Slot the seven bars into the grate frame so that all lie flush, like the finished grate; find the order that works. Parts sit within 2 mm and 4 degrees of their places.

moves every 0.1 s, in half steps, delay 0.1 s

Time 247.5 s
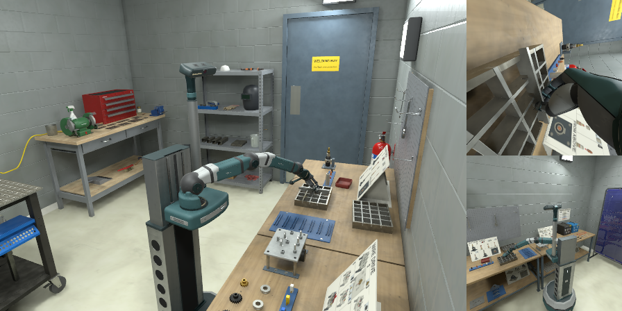C519 R626716698557580480534499594001t516539624i521555625m504554625e518643636

R504496498
R505496496
hold
R504496498
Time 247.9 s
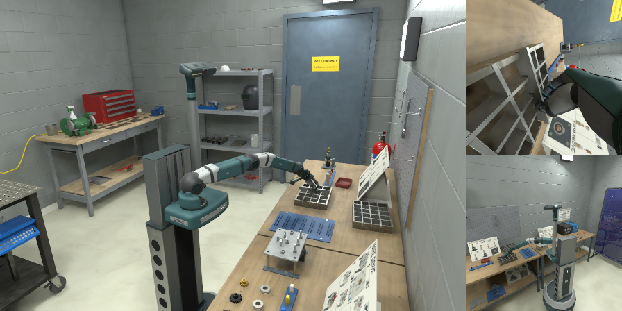C519 R627715698557579480533500594001t516539624i522555625m504554625e518644636

R505498496498500499500
R505500496
R504500498
R501502498
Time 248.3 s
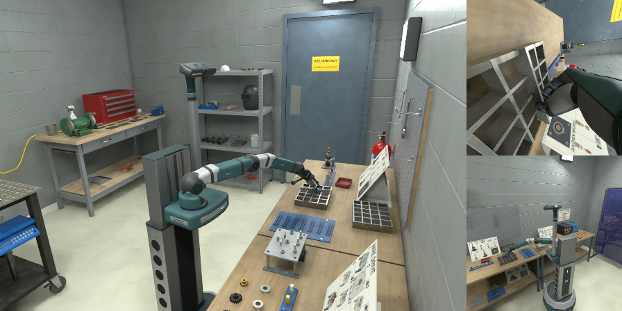C519 R628716697558579479533501594001t516539624i522555625m504554625e519646636

R501504498
R501504498
hold
hold
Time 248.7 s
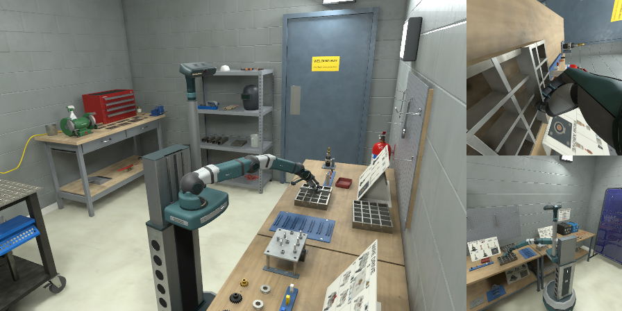C519 R628716697558579479533501594001t516539624i522555625m504554625e519647635

R497498500
R495500504
R495502504
R497506500
R498506499
